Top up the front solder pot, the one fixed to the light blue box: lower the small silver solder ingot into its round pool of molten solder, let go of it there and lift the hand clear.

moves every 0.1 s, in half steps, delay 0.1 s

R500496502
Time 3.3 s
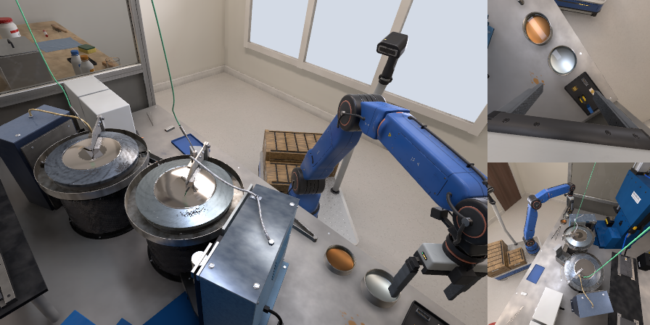C540 R617666330500600500600500498128

R493496512
R480498527500502500494
R465498546500506500500
R450500563500508500495
R440498579500508500500
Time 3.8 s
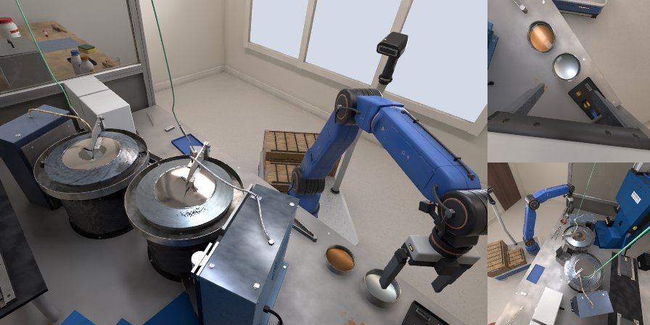C540 R611667337500600500600500495117

R435500585500508500496
R433502586500510502500
R431502586500510502495
R433502588500508500500
R433502588502508500495
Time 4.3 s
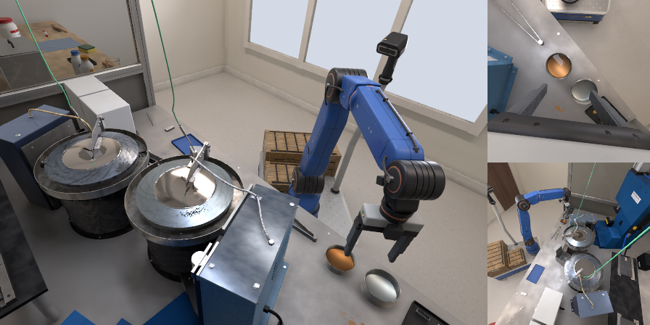C540 R593668360501600500599499487108

R433500586502510502500
R433500584502510502496
R433500586500510502500
R431502586500510502495
R431502588502508502500
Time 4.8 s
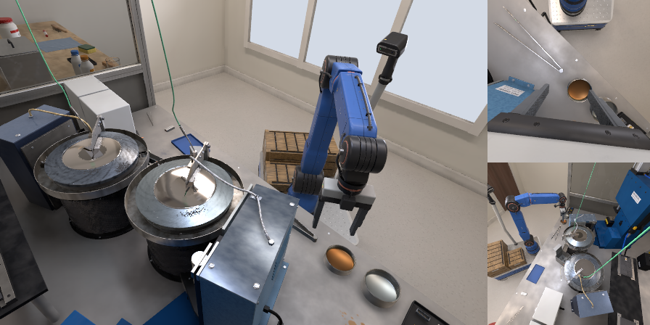C540 R573670385501600499597499477094

R429502588502508502495
R431500586502510502500
R433500586502510502496
R433502586502508502500
R433502588500508502495
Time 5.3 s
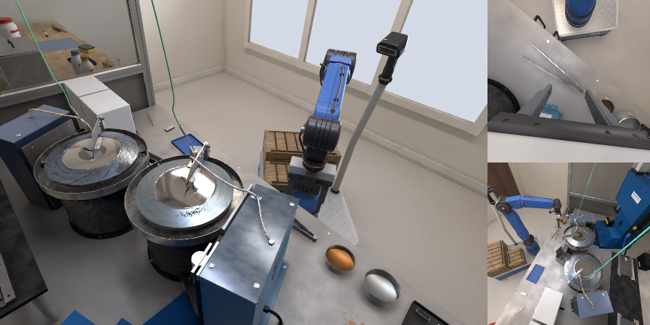C540 R556671406501600500595499470085

R431502586502510502500
R431500586502510502495
R429502584502510502500
R427500584502510504496
R427502584502508504500
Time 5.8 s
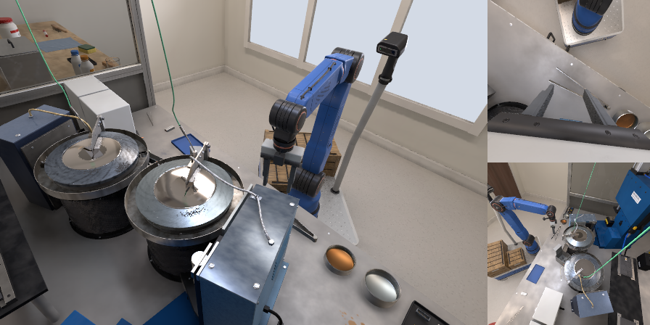C540 R537673428501600499592498461071

R427500586502508502495
R427500586502510502500
R425500586504510502500
R425500584504510502500
R425502582502510502496
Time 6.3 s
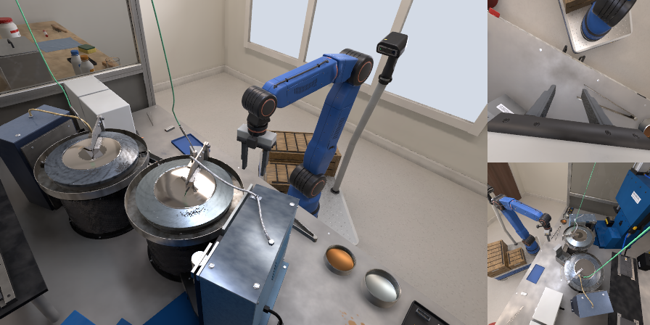C540 R517674451501600499589498454066

R425502582502508502500
R423502582504508502500
R421500582504510502500
R422500580502510504496
R420500580502510502500
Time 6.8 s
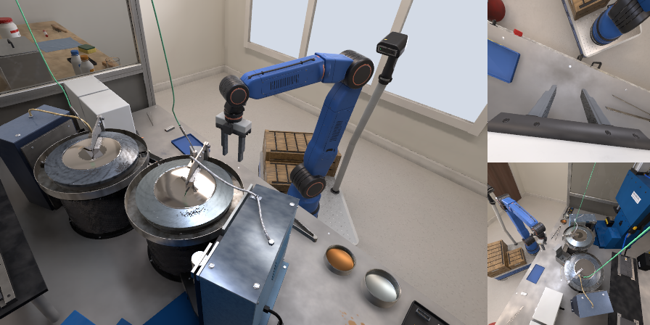C540 R494676474501600499584499445058

R420500578502508502500
R418502578504508502500
R418502578504510502497
R418504578502510502507
R418504578502510502500
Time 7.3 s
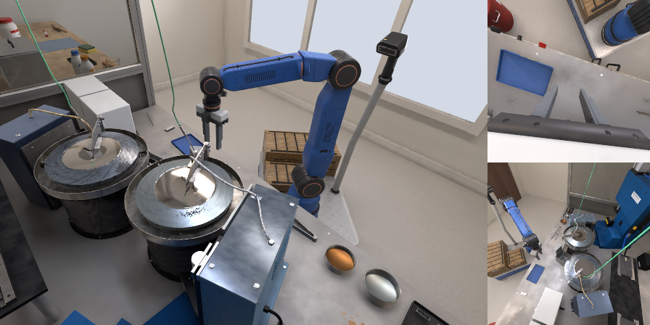C540 R473677495501600499578499438055

R416502578502508502500
R416502578502508500496
R418502578502510500500
R418502578502510502495
R420502578502510502505
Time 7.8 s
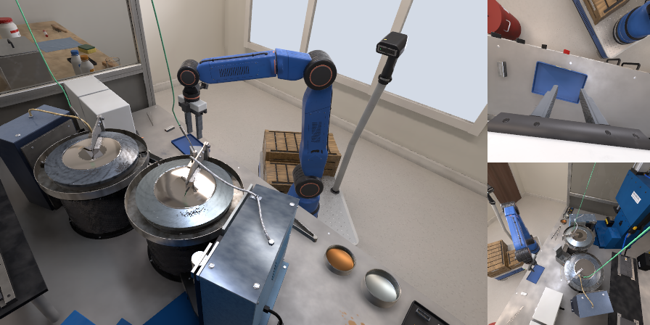C540 R451679515501600499573499432050

R420504576502510502500
R420504576502508502500
R420502576502508502496
R422508572500510500500
R428518568500508500500
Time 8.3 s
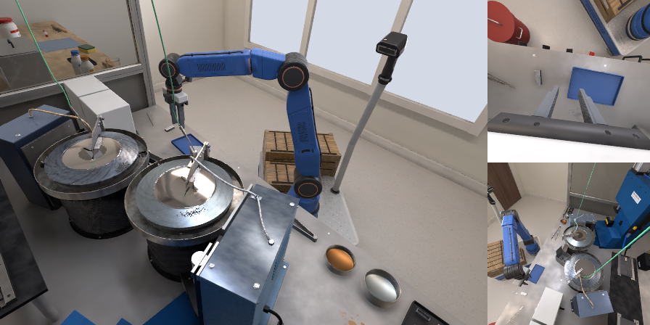C540 R431680533500600500567500426050

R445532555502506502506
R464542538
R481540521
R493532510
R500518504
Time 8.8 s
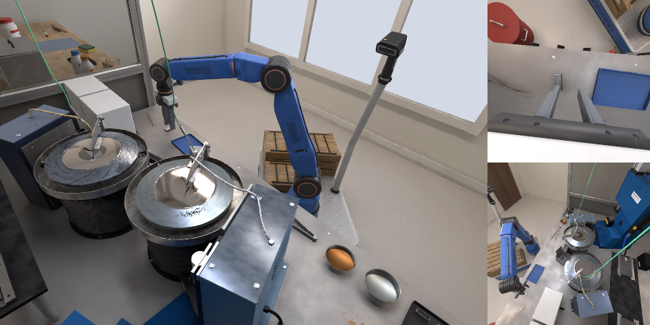C540 R420690544500600500565500424046

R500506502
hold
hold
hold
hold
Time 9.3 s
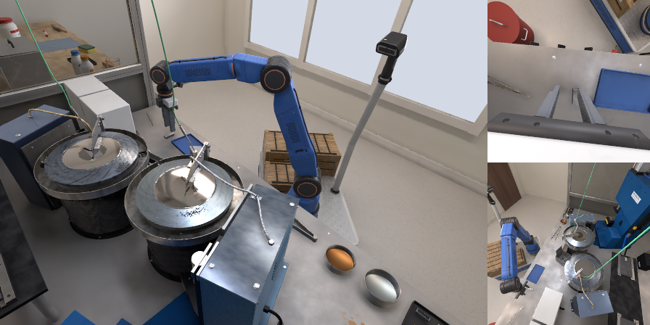C540 R419693544500600500565500424046

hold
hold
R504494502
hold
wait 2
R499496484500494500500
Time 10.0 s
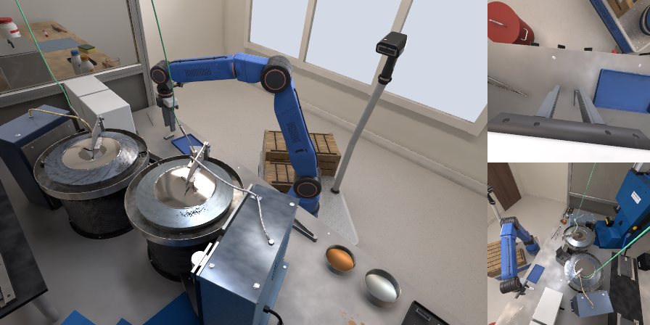C540 R420692544500600500565500424046

R494498466500488500500
R493500454498486500500
R491502449498486500500
R492510460500488500500
R495518474500492500500
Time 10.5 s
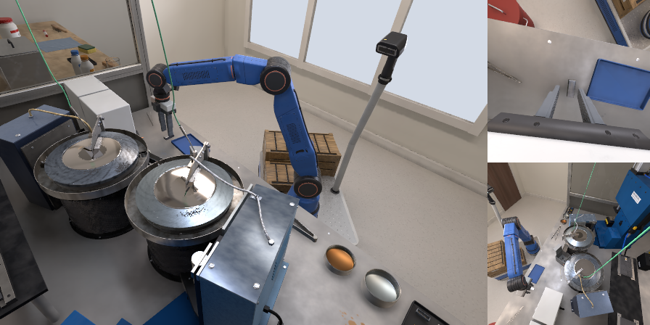C540 R417693533500600500572500431046

R499520490
R502516498
R502506502
hold
R502496502500500500460
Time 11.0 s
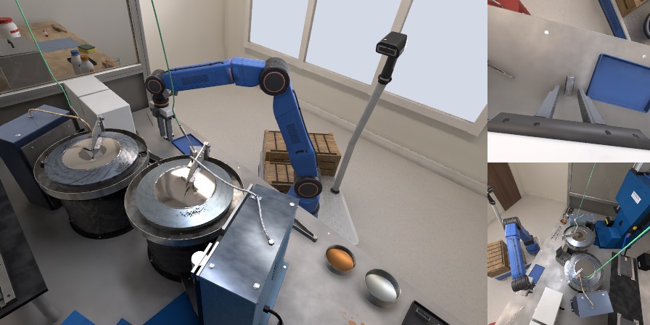C540 R417698531500600500574500433046

R502496502500500500460
R502496500500500500460
hold
hold
R502496502498500500471
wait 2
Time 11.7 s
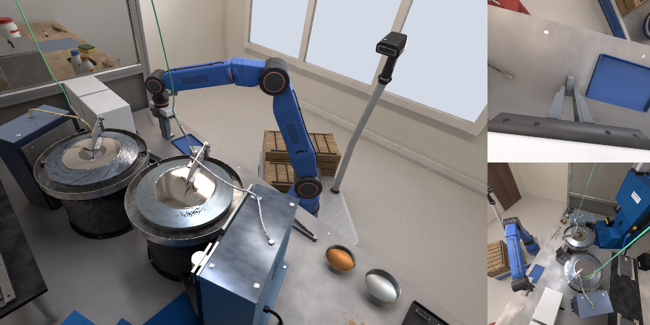C540 R417698531501600499574499433020

hold
hold
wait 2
R500478502
R502456500
R509430490
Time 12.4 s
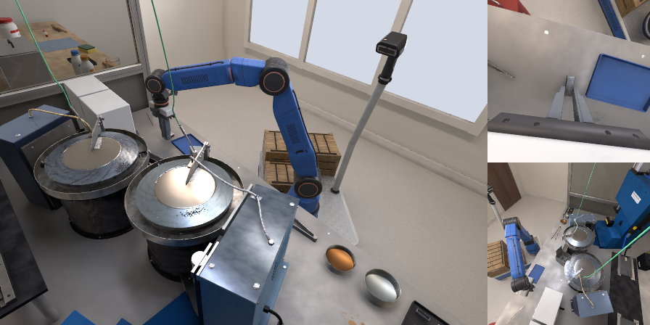C540 R417695531501600499574499433020

R515412479500500502500
R524406461498504504500
R533410446496508506500
R542420434494508508500
R544426426494508508500
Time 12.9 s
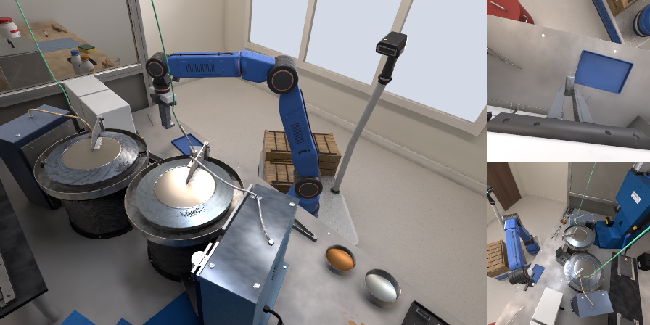C540 R422676523498600498572501431020

R546428424494508508500
R546430422494508508500
R550434421494508508500
R550436421494508508500
R551438419492508508500
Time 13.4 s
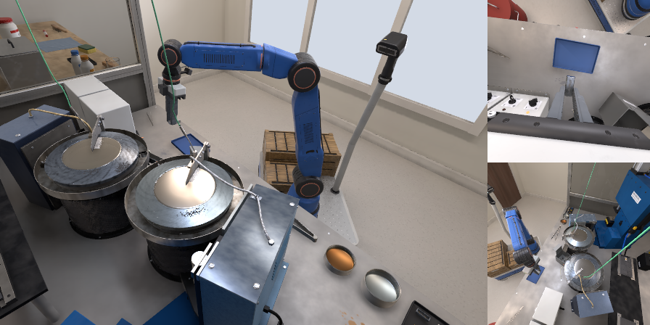C540 R434658502490599494566503425020

R553440417492508508500
R553442417494508508500
R553444417494506508500
R553446417492506508500
R553446415492508508500
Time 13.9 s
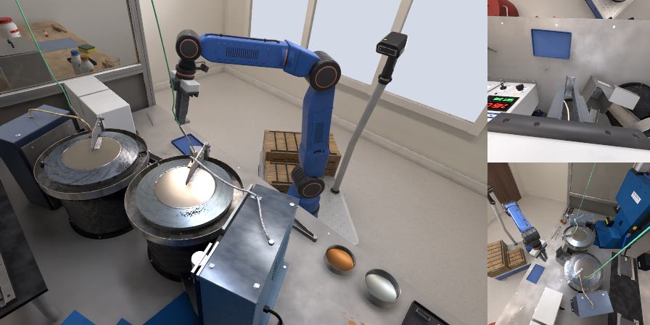C540 R449641477481598490560503420020

R553446415494508508500
R553448415494508508500
R553448415492508508500
R553448415492508508500
R553448415492506508500
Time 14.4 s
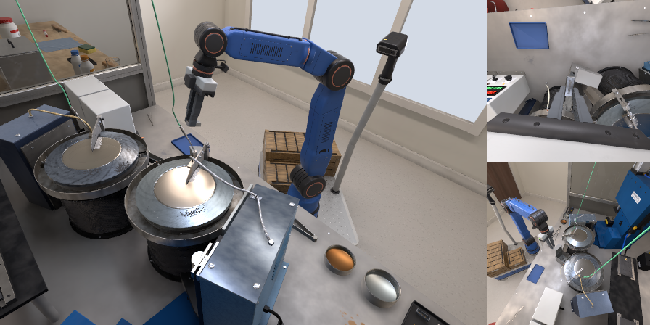C540 R462629456473595487553503416020

R553450415494506508500
R553448415494508508500
R553450415494508508500
R551450413492506508500
R547450408492506508500
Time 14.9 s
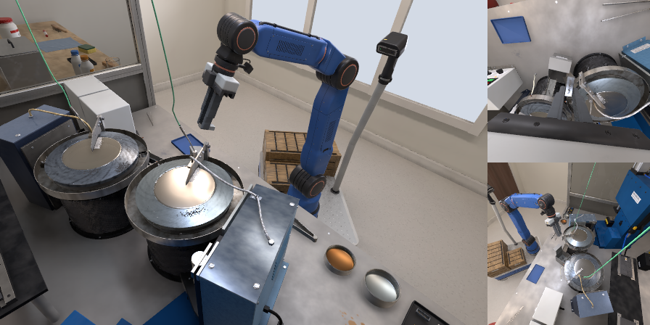C540 R476617432465592485547503412020

R537452404492508508500
R525456401494508508500
R506464398494506506500
R488474397
R469484400498500502500
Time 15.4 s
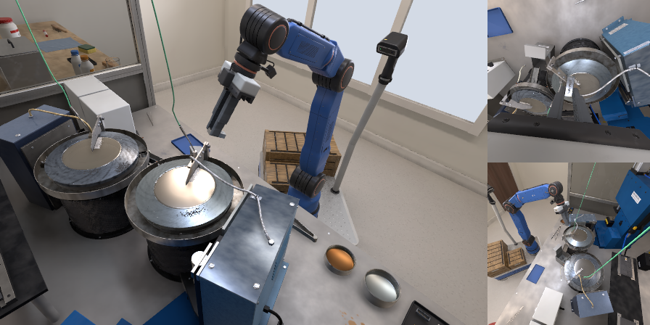C540 R484605406458589482540501408020

R457490408498500502500
R454496425
R455498445
R466496464
R475498477
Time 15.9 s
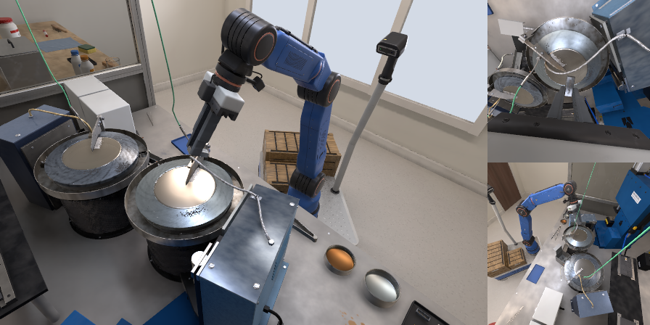C540 R474604383457589482540500408020

R489496489
hold
hold
hold
hold
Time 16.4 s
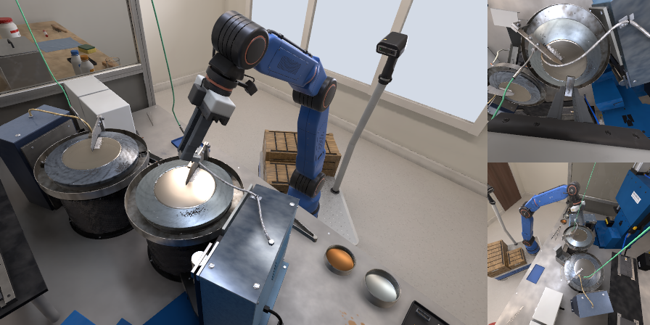C540 R470604380457588481540500408020

hold
hold
R504494504
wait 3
R492510496
R481528489
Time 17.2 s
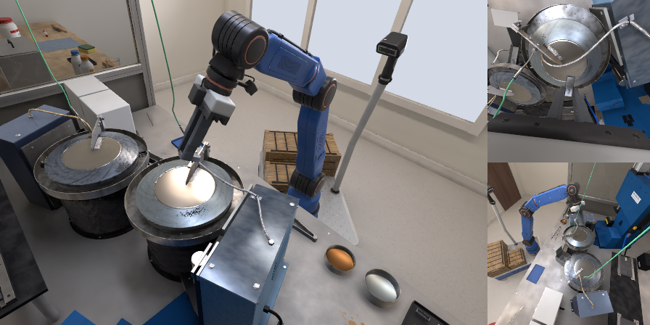C540 R469605380457588481540500408020

R473546486
R473554486
R480558491
R488556495
R498546500
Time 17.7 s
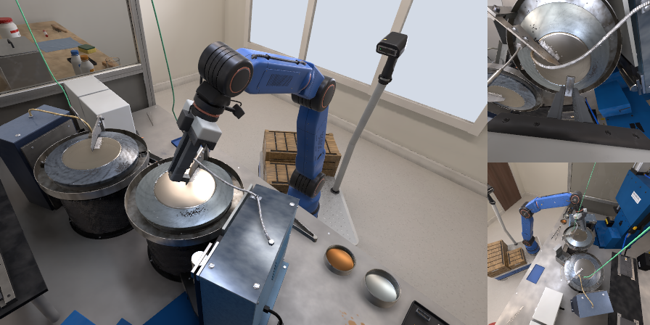C540 R463619376457588482540500408020

R502540502
R502532504
R502528502
R502520502
R502510502
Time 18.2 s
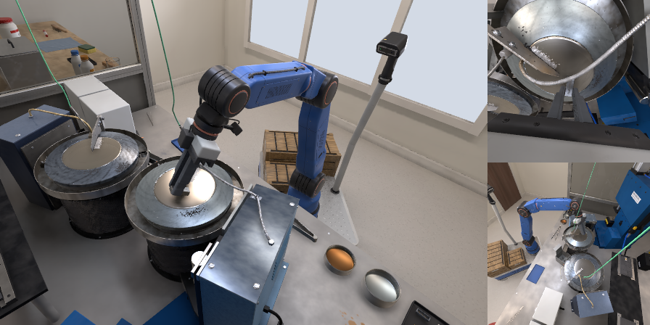C540 R463631376457588481540500408020

R502502502
hold
hold
hold
R502496502500500500518
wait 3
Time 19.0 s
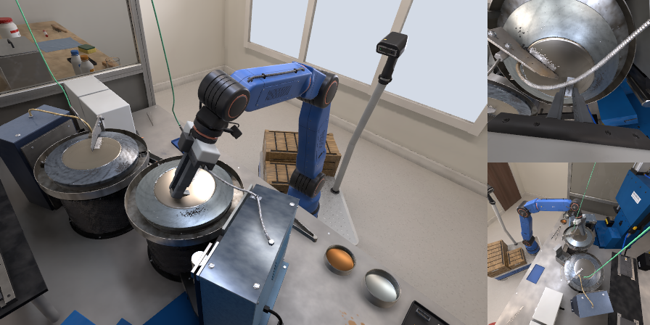C540 R463632376457588481540500408028

hold
hold
R504482504
R506462504500500502500
R508436506
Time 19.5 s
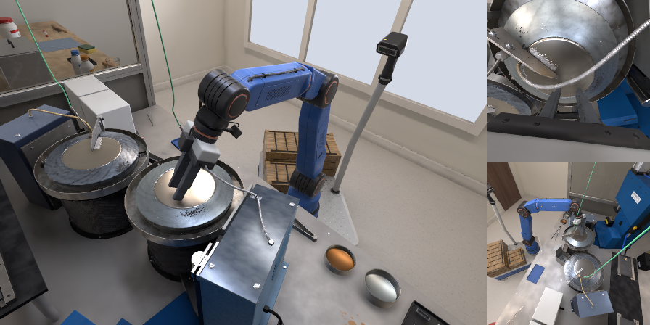C540 R463631376457588481540500408038

R512414507
R521402513498500502500
R535398522498500504500
R550402535498500506500
R560416541497500510500
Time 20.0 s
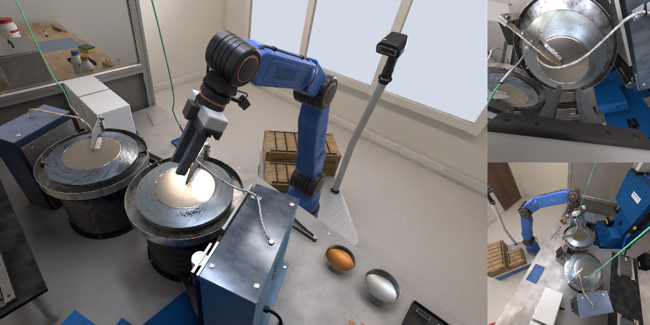C540 R469607380455587480540500408038

R562434545495500510500
R560450543495500510500
R552466537498500508500
R542472530498500506500
R525480519
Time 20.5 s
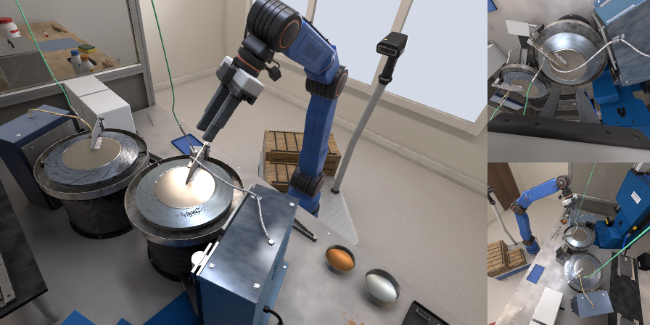C540 R482594390448583478540500408038

R512490509
hold
hold
hold
hold
